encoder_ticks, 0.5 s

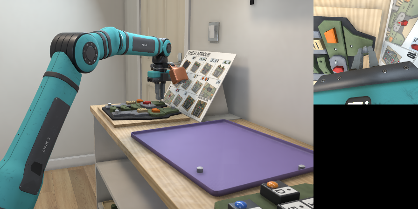R joints -53 31 64 0 85 116, 594 720 59, 0 0 -100, 89 46 0, 15. Base. Camera 372 -739 333, 14 97 -21, 99 -14 0
1440,2397,2778,2049,3015,3365,15,0,0,2048

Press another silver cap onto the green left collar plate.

1440,2397,2793,2049,2999,3365,7,0,0,2048
